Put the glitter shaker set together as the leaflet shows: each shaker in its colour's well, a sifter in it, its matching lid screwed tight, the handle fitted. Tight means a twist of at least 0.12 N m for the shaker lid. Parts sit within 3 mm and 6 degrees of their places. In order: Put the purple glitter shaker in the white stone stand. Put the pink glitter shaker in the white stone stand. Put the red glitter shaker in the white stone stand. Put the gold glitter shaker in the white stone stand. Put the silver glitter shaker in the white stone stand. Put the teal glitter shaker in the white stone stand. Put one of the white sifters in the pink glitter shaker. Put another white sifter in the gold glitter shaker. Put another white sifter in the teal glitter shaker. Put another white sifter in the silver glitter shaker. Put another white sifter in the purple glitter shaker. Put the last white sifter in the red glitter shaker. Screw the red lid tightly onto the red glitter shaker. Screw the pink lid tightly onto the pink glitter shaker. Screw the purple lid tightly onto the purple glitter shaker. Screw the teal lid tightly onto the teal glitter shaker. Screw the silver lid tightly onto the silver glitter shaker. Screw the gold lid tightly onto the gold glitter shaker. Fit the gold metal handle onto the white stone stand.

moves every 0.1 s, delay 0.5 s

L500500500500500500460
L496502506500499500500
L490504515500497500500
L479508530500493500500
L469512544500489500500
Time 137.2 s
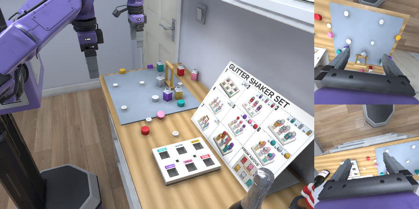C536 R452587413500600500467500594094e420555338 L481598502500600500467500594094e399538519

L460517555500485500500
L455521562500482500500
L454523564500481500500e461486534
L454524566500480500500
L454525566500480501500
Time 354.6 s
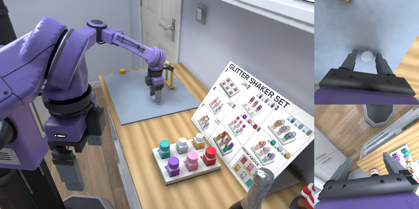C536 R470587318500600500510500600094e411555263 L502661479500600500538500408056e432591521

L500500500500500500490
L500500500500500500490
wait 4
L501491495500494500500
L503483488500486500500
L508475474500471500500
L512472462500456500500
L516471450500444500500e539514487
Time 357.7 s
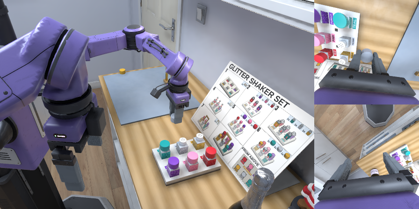C536 R470587318500600500510500600094e411555263 L523638407500600501451499587033e482584481

L502505492499490500500
hold
L500500500500499500500
hold
hold
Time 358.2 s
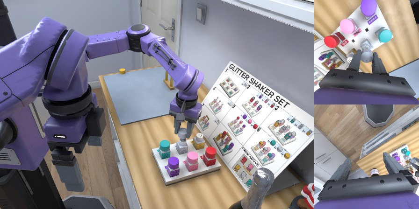C536 R470587318500600500510500600094e411555263 L528641393500600500409500543033e487580466

hold
L499501499500498500500
L499502499500497500500e500494497
L499503499500495500500e499492498
L499503500500495500500e499490498
L499503500500495500500e499491498
L500504500500495500500e499491497
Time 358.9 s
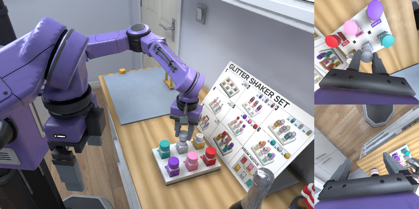C536 R470587318500600500510500600094e411555263 L528641392500600500408500539033e487579465

L500506501500495500500e499493498
L500507501500495500500e499493498
L500508501e499494498
L500508500e499495498
L500507500e499494497
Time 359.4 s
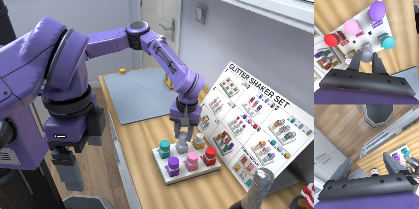C536 R470587318500600500510500600094e411555263 L528643392500600500406500533033e487576464

L500505500500502500500e499495498
L500504500500516500500
L500502500500533500500
L500502500500552500500e502514504
L501502500500565500500
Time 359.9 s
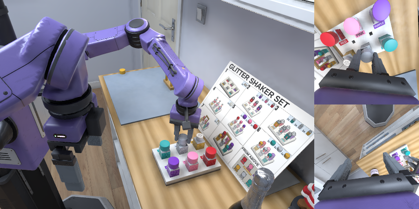C536 R470587318500600500510500600094e411555263 L528646392500600500404500529033e487574463

L501502500500573500500e503525506
L500502500500576500500
L501503499500577500500e502524504
L501503499500577500500e502524502
L501503499500577500500
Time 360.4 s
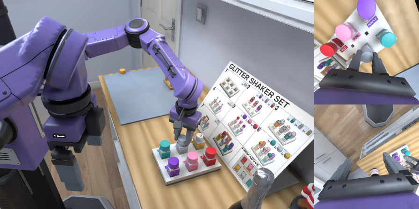C536 R470587318500600500510500600094e411555263 L528646392500600500427500568033e487576464

L501503499500577500500e501523502
L501503499500578500500
L501503499500578500500e500524500
L501503500500578500500
L500503500500577500500e499522501
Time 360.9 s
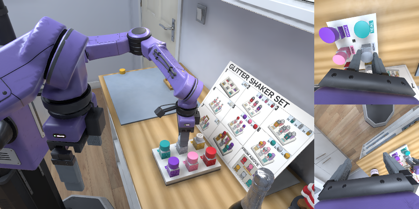C536 R470587318500600500510500600094e411555263 L527646391500600500522500598033e488584465

L500503500500577500500e498522501
L500502500500577500500
L500502500500577500500e498521499
L500502500500578500500
L500502500500578500500e498522496
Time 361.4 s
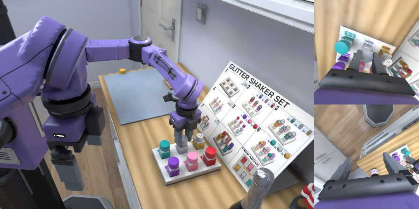C536 R470587318500600500510500600094e411555263 L527647391500600500596500529033e488592465

L500502500500578500500
L500502500500577500500e497522495
L500503500499577500500
L500502500499577500500e496522496
L500502500499578500500
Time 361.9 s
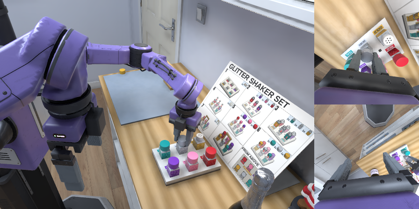C536 R470587318500600500510500600094e411555263 L527647392500600500573500431033e487599465

L499502500499578500500e495522495
L499503500500578500500
L500503500500577500500e493523494
L500503500500577500500
L500502500500577500500e493523490
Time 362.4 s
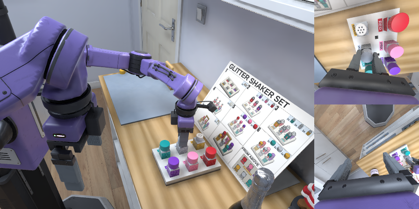C536 R470587318500600500510500600094e411555263 L527647392500600500476500403033e486607463

L500502500500576501500
L500502499499568501500e492523487
L500502499500559501500e486535475
L500502499499542501500e484537473
L500502499499525500500
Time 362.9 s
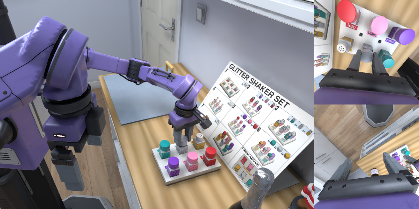C536 R470587318500600500510500600094e411555263 L527647392500600501404501473033e484614461

hold
hold
L500502499500501500500
hold
hold
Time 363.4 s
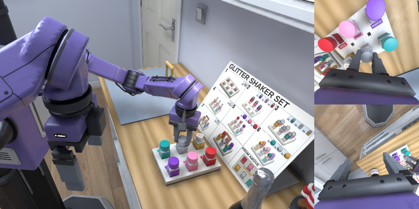C536 R470587318500600500510500600094e411555263 L528647392500600500411500545033e480625453

L500502500500500500514
L500502500500500500513
hold
hold
L499499500500495500500
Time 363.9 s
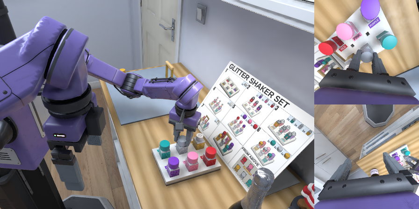C536 R470587318500600500510500600094e411555263 L527647391500600500412500548033e480626452

L499498500500480500500e507486511
L500498500500463500500e513472522
L501498500500445500500e516460528
L501500501499433500500
L501500502499426500500
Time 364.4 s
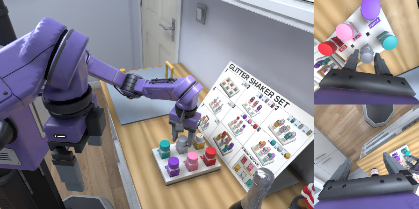C536 R470587318500600500510500600094e411555263 L527648391500600500412500547046e479626452

L500500501499424500500e506476514
L500499500499424500500
L500499500500424500500e504482507
L501499500500423500500
L501500500500423500500e503483505
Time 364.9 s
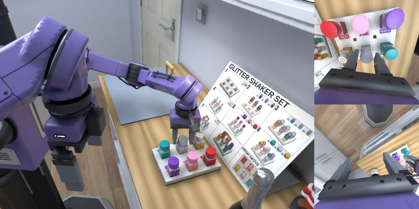C536 R470587318500600500510500600094e411555263 L527647392500600501402500479046e484614461

L501499500500423500500
L500499500500424500500e503483503
L499499500500424500500
L499500500500424500500e502483504
L499500500500423500500e501483505
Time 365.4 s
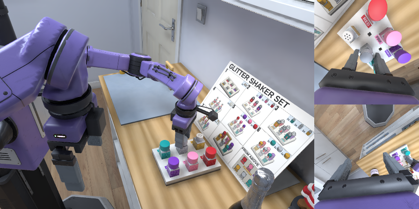C536 R470587318500600500510500600094e411555263 L527647392500600500469500405046e486605464

L500500501500423500500
L500499500500423500500e501483502
L500499500500424500500
L500499499500424500500e501482500
L500500500500423500500
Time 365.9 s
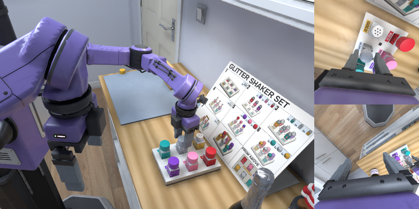C536 R470587318500600500510500600094e411555263 L527647392500600500567500426046e487598465

L499500500500423500500e500483501
L499500500500423500500
L499500500500424500500e500483498
L500500500500424500500
L501500501500424500500e499482498
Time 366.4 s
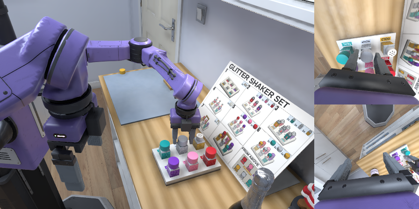C536 R470587318500600500510500600094e411555263 L526647391500600500598500522046e488591466

L501499501500423500500
L500500501499423500500e498480498
L500499501499423500500e498479496
L500500500500424500500e498481494
L500499500500426500500
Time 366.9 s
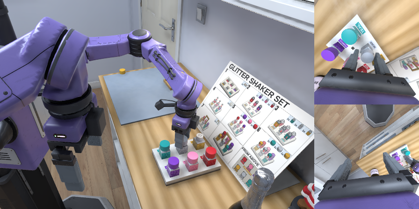C536 R470587318500600500510500600094e411555263 L527647391500600501530499595046e488583465

L500500500500432500500e497481494
L500500500500443500460
L501500500500463500460
L501500500500481500460
L500500500500493500490
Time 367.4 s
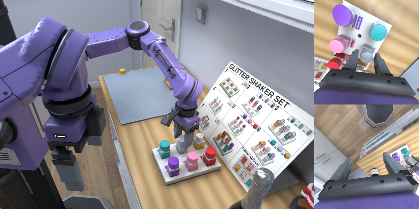C536 R470587318500600500510500600094e411555263 L527647391500600500432500573046e487575463

L500500500500503500490
L500500500500519499490e501508505
L500500500500538499500
L500501500500555500500e503519507
L500501499500567500500
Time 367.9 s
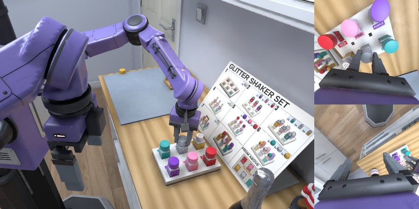C536 R470587318500600500510500600094e411555263 L528647391499600500405499530033e486570461

L500501499500573500500e503523507
L500501499499575500500
L500501500499576500500e502523507
L501501500499576500500
L501501499500576500500e501522504
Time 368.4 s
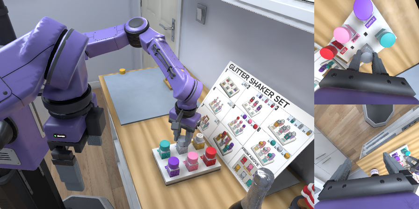C536 R470587318500600500510500600094e411555263 L527647391500600501431500572033e487574463

L500501499500576500500
L500501499500576500500e501524503
L500501499499577500500
L500502499499577501500e500522501
L499502499499577501500e499521502
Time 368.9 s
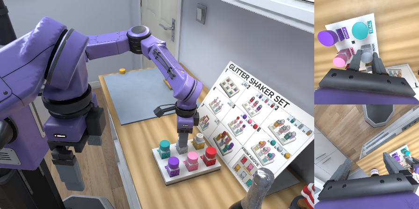C536 R470587318500600500510500600094e411555263 L527647391500600500527500596033e488582465

L499502499500576500500e499522500
L499501500500576500500
L499501500500576500500e499521498
L499501500500577501500
L499501500500577500500e498521498
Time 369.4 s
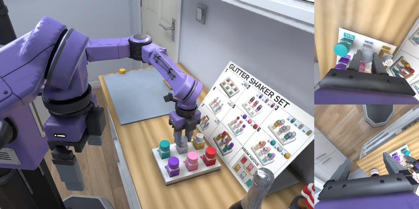C536 R470587318500600500510500600094e411555263 L527647392500600500597500524033e488590466

L499501499500577500500
L499501499500576500500e497522496
L499501499500576500500
L499502499500576501500e497520494
L500502499500577501500e497519493
